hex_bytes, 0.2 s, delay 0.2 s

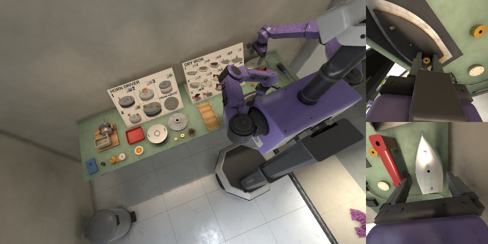R 444 1008 969, 0 100 0, -35 0 94, 94. L 430 1071 673, 0 100 0, 56 0 83, 27. Base. Camera 1108, -8 90 43, 100 9 0

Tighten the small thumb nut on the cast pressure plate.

8008008008008008000007FD8047F68018007EFFEC800800800
